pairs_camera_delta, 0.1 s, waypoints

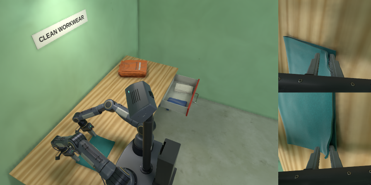R -397 375 1589, 50 75 42, -78 19 60, 22. L -489 530 1423, 51 75 42, -78 19 60, 22. Base. Camera 2184, -1 -73 -68

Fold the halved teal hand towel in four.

R: position x=-11 y=-4 z=+2 rotation rx=+0.4 ry=-0.5 rz=+0.4 grip=+4 | L: position x=-10 y=-4 z=+2 rotation rx=+1.3 ry=-2.2 rz=+2.4 grip=+4 | base forward=+0 left=+0 turn_left=+0.0
